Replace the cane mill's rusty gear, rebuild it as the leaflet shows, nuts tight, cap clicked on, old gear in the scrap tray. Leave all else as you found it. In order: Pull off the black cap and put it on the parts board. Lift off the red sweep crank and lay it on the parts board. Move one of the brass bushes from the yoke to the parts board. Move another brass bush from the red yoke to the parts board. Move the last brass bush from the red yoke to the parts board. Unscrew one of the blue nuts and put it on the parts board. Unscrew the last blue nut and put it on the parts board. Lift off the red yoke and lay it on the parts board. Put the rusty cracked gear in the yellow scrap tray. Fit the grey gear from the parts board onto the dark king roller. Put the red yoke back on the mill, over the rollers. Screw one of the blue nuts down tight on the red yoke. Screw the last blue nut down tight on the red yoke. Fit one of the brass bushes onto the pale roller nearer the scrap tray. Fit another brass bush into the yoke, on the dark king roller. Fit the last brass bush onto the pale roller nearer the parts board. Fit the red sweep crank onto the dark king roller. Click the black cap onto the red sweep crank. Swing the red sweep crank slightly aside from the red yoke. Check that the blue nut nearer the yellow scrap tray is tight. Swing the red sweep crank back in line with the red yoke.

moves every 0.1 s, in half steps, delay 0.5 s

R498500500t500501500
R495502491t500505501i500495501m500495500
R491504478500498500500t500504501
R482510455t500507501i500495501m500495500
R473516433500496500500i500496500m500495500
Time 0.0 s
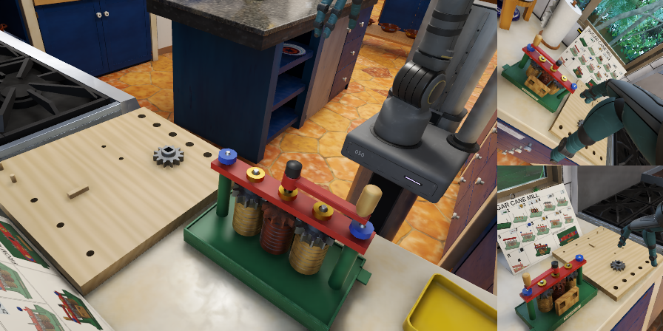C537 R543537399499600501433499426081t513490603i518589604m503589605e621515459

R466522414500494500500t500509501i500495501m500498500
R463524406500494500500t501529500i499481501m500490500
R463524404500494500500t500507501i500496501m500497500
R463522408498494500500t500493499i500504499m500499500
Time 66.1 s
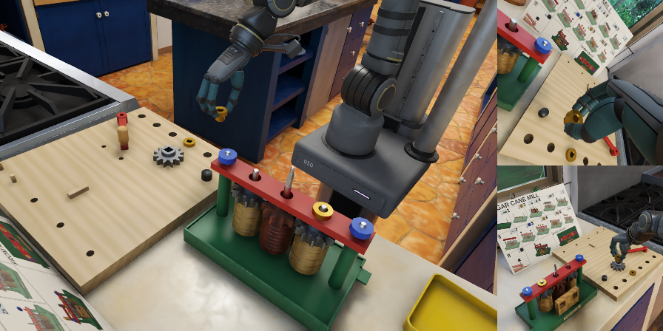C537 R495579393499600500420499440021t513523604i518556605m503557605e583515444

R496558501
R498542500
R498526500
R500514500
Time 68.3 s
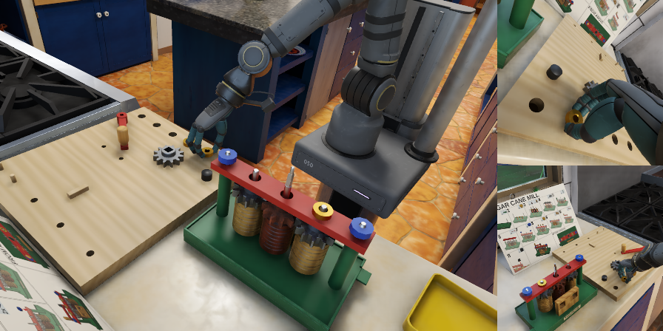C537 R490609401499600501416500446021t513523604i518556605m503557605e571516436

hold
hold
Rt499508498i499495499m500496499
Rt500504500i500498500m500498500
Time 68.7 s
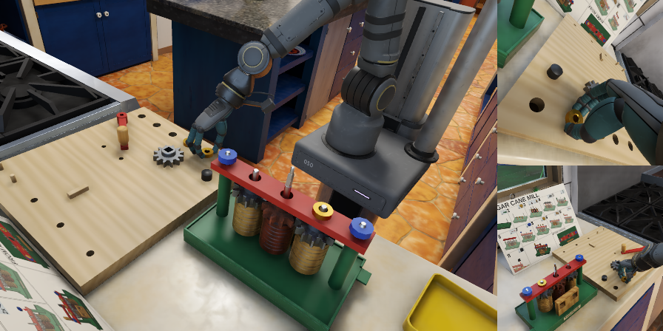C537 R490609401499600501416500446021t513523604i518556605m503557605e570516436

Rt500499500i500501500m500501500
Rt500499500
Rt500498500i500502500m500502500
Rt500498500i500502500m500503500
Rt500496500i500504500m500504500
Rt500489500i500510500m500508500
Rt499488500m500507500
Rt499488500i499508500m500506500
Rt500495500m500504500
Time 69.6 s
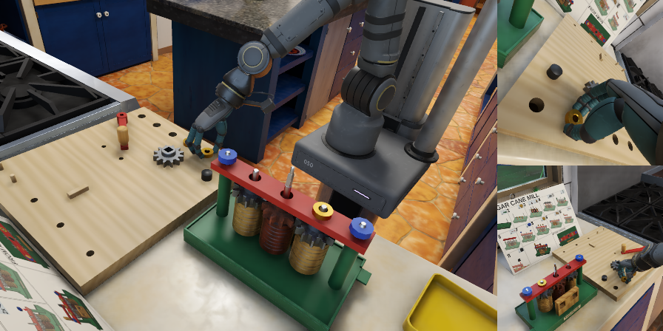C537 R490609401499600501416500446024t513521604i518557605m503558605e570516436

Rt500501500
Ri500500501
Ri500499500
Rm500501501
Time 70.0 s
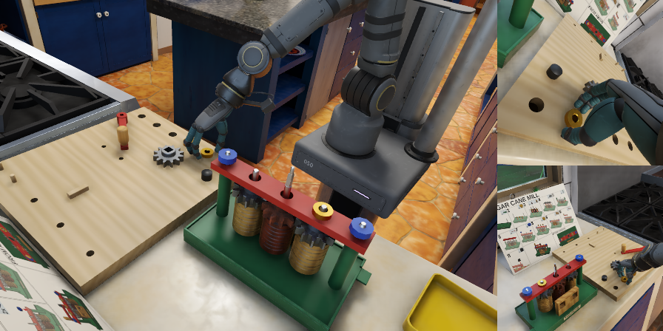C537 R490609401499600501416500446040t513513604i518565605m503565605e570516436

Rm500499500
Ri500499500
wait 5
R498502500
hold
hold
R498496500
R498490500i500500501m500500501
R498478500
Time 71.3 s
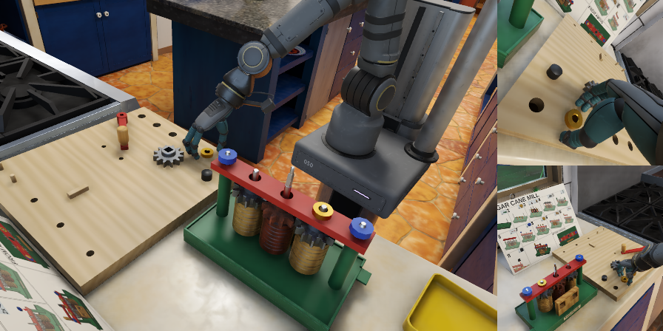C537 R490609401499600501416500446045t513511604i518568605m503568605e570516436

R500466500
R500450500i500500499
R498438500i500500499
R498422500
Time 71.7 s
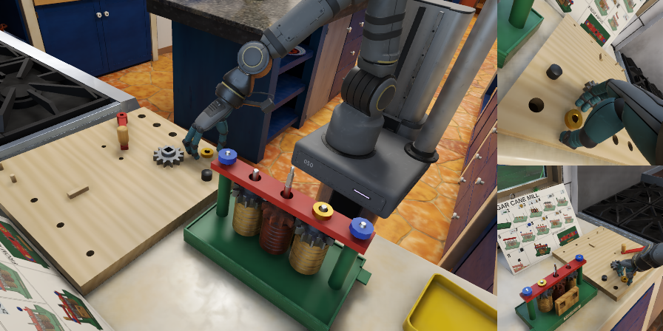C537 R490609401499600501416500446045t513511604i518568605m503568605e570516436

R498410500
R500398498500496500500
R503390494500490500500
R511388483500486500500
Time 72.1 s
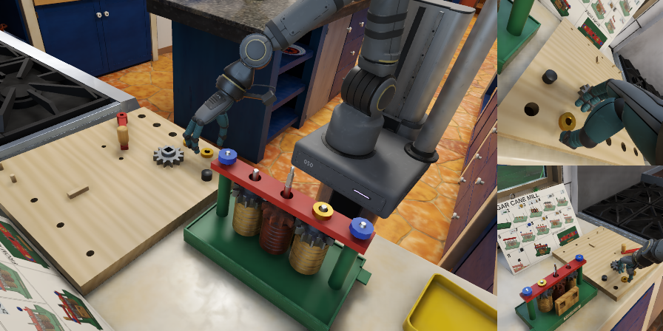C537 R490604401499600501416499446045t513511604i518568606m503568606e573515438

R520392471500486500500
R535404451500486500500
R546418434500486500500
R554440419500484498500
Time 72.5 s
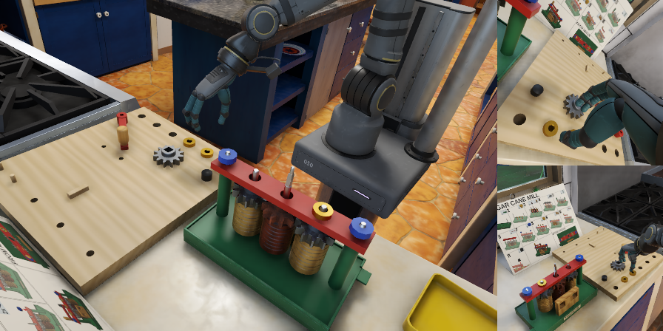C537 R490589401499600501416499446045t513511604i518568605m503568606e579515442

R560460410500484498500
R562480406500486498500
R565490402500486500500
R567494403500486500500
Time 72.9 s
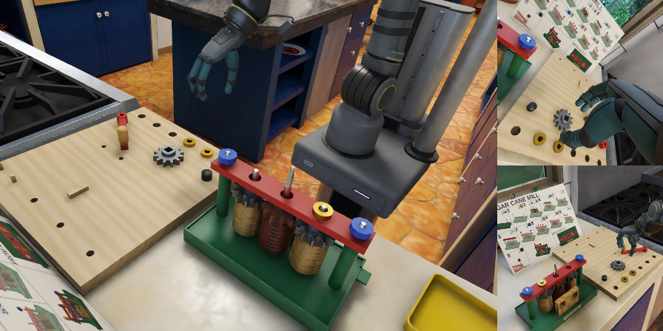C537 R494569397498600501421499439045t513511604i518568605m503568606e584515445

R567494401498484500500
R567494401498484500500
R567496401498484500500
R567498401500486500500
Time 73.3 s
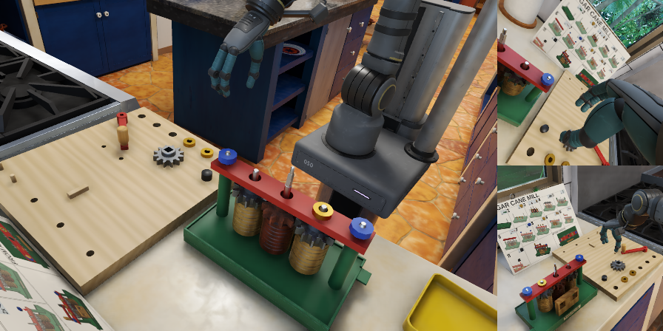C537 R504561382499600501427500432045t513511604i518568605m503568606e585515445

R565502402500486500500
R559510401500488498500
R553520403
R543540415498496500500
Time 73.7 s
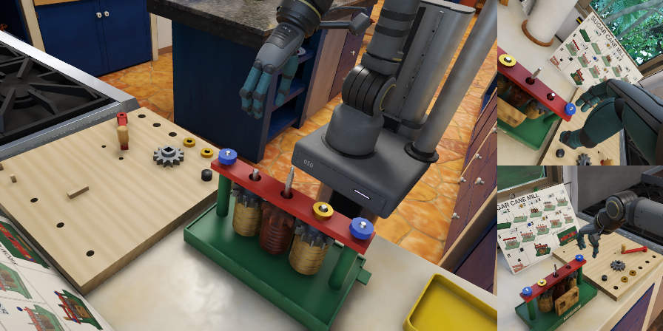C537 R516560365498600501433500426045t513511604i518568605m503568606e584515443

R530556432
R517566456
R508566475
R501558490
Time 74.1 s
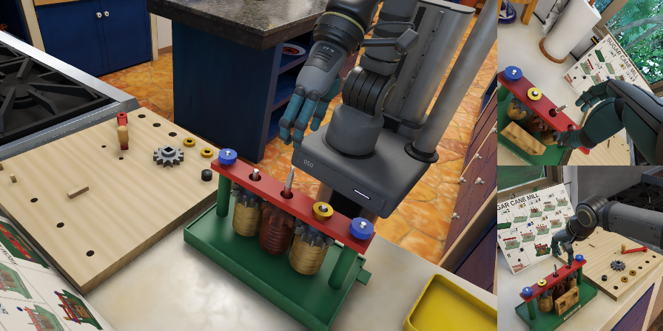C537 R528560347498600501440500420045t513511604i518568605m503568606e581515437

R500550498
R498534500
R498522502
hold
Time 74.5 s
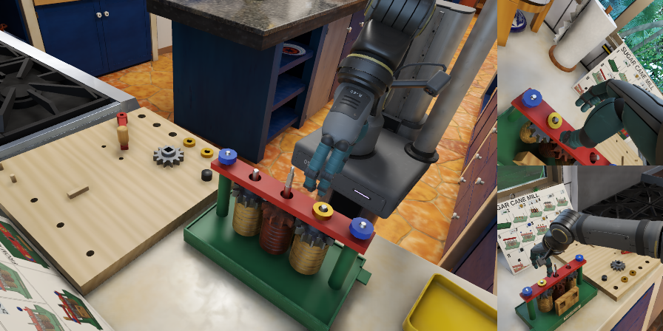C537 R534568334498600501441500419045t513511604i518568605m503568606e576516429

hold
hold
R500500500
hold
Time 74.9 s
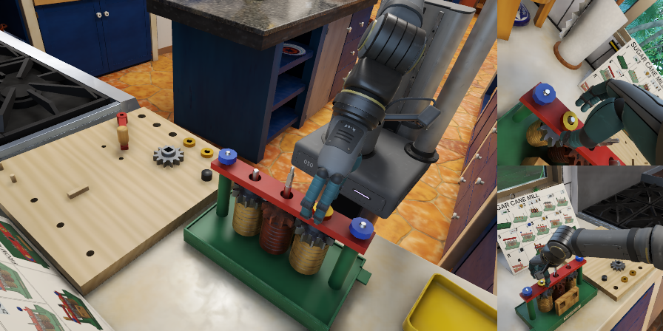C537 R535577333498600500441499419045t513511604i518568605m503568606e575516427

Rt500505500i500495500m500494499
R500500498
R500502498t500505500i500495500
Rt500504500i500496500m500495500
R500500500t500504500i500496500m500496500
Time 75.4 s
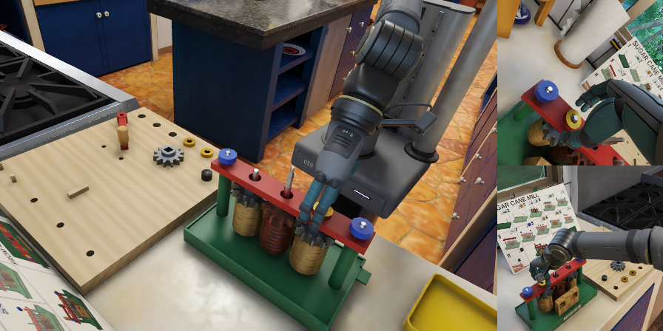C537 R535579333498600500441499419045t513511604i518568605m503568606e575516427

Rt500504500i500496500m500496500
Rt500504500i500496500m500495500
Rt500504500i500496500m500500501
Rt500504500i500496500
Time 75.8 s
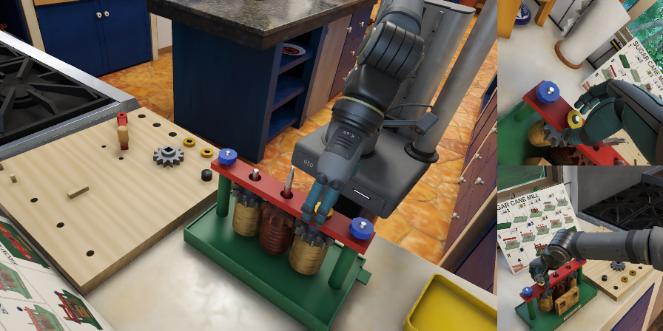C537 R535579332498600500441499419035t513515604i518563605m503562605e575516427

Rt500499500i500496500m500501499
Rt500501500i500499500m500498499
Rt500505499i500497499m500496499
Rt501510498i500495498m500495499
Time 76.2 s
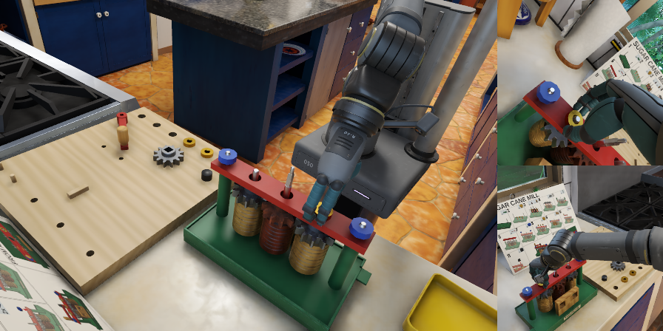C537 R535579332498600500441499419026t513519604i518558605m503559606e575516427

Rt501511497i500494498
hold
Rm500494499
hold
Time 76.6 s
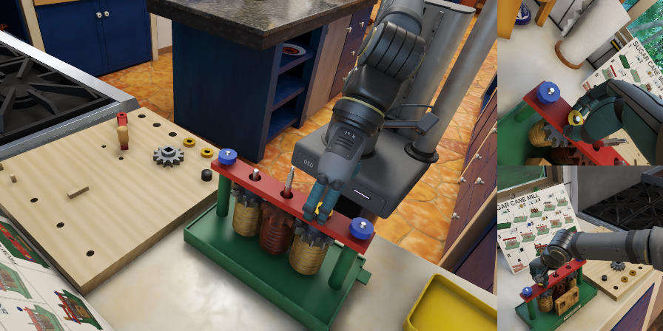C537 R535579332498600500441499419025t513520605i518556606m503559605e575516427

hold
hold
hold
R498498500
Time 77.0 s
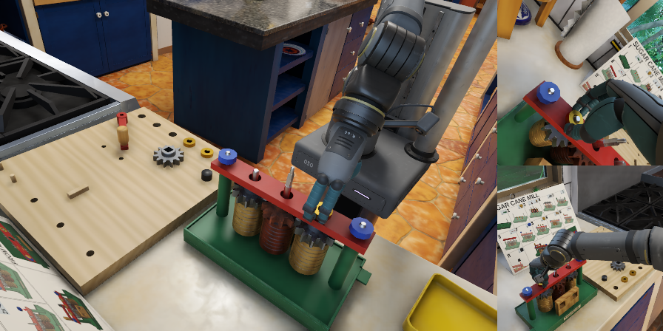C537 R535579332498600500441499419022t513522604i518555605m503559605e575516427

R498494500
R498490500
R498486500
R498484502
R498484502
R498484500
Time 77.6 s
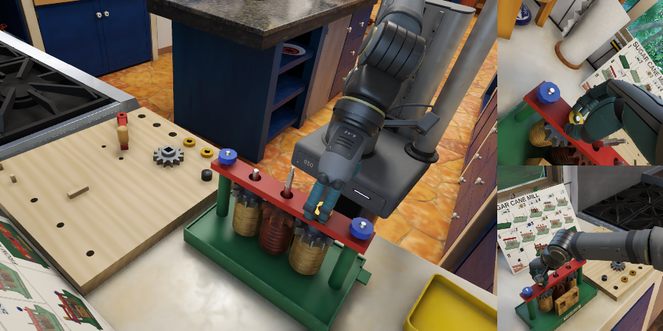C537 R535579332498600500441499419022t513522604i518555605m503559606e575516427

R498484500
R498484500
R498484500
R498484500
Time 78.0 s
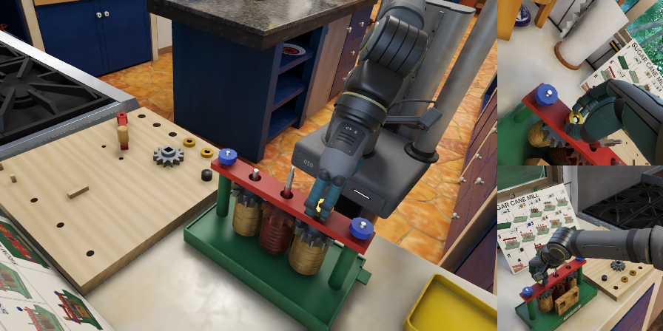C537 R535577332498600500441499419021t514523604i518555605m503557606e575516427

R498486500
R498486502
R498488502t499509498i499495499m501496498
R498490500
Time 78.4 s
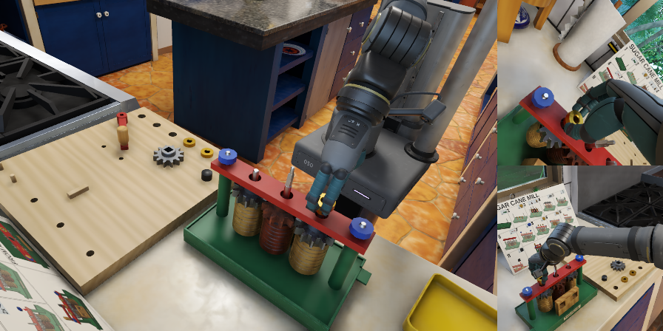C537 R535575332498600500441499419021t514523604i518555605m503557606e575516428

R498494500
hold
hold
hold
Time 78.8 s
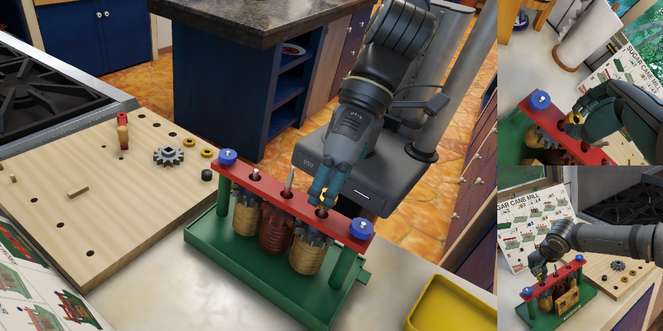C537 R535572332498600500441499419021t514523604i518555605m503557606e576516428

R501494504
R505490507
R510480514
R513470520
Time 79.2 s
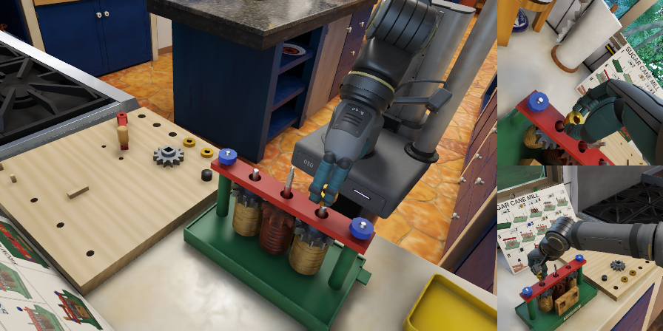C537 R535571332498600500441499419021t513522604i517555605m504557605e576516428

R513462534
R507458548500502500500
R486470567500506498500
R466484580502508498500
R451498590502510498500
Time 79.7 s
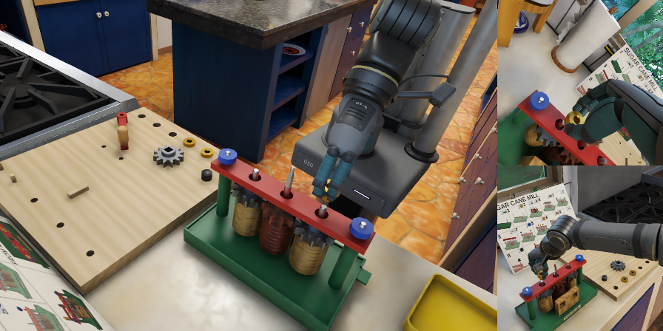C537 R536569333498600500441499419021t513522604i517555605m504557605e576516429

R444504593502510500500
R442506593500510500500
R440508590500510500500
R439516588500510500500
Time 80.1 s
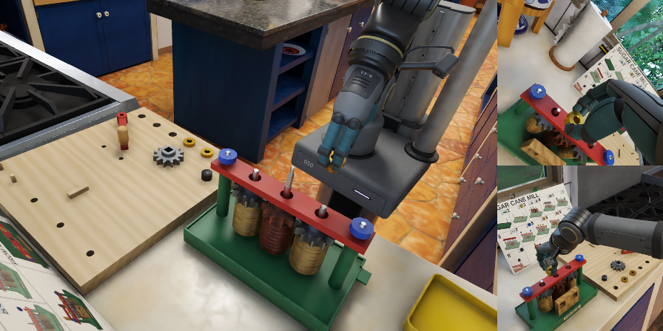C537 R537563342498600500440499420021t513522604i517555605m504557605e581515436

R437526586502510500500
R438538582502510500500
R438548578502512500500
R441556574500512500500t501509498i500495499
